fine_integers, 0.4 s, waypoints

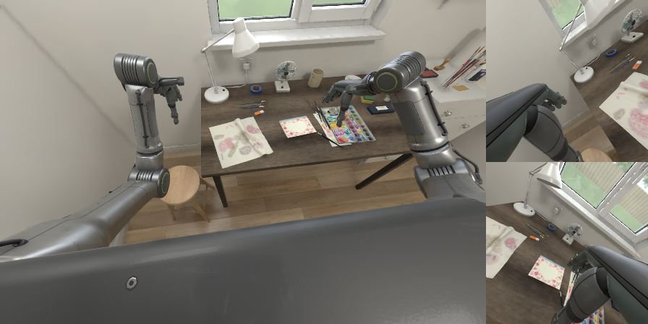R 586 -436 275, 0 0 -100, 100 0 0, 114, tips 18 -13 147, 25 124 148, 5 125 149, -15 125 145, -33 123 122. L 685 186 275, 0 0 -100, -100 0 0, 114, tips 18 13 147, 25 -124 148, 5 -124 149, -15 -125 145, -33 -123 122. Camera 124 -11 728, 51 -7 -86, -13 -99 0
58629,-43622,27506,-22197,-22212,3,11420,1774,-1264,14699,2510,12407,14843,469,12463,14914,-1494,12507,14473,-3344,12294,12240,68465,18583,27523,22216,-22212,-31,11420,1789,1258,14702,2510,-12407,14843,478,-12448,14911,-1495,-12532,14464,-3344,-12295,12239

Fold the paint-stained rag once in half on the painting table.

58629,-43622,27506,-22197,-22212,3,11420,1774,-1264,14699,2510,12407,14843,469,12463,14914,-1494,12507,14473,-3344,12294,12240,68465,18583,27523,22216,-22212,-31,9763,1789,1258,14702,2010,-12407,14843,478,-7215,13108,-1495,-7632,13664,-3144,-9695,13039
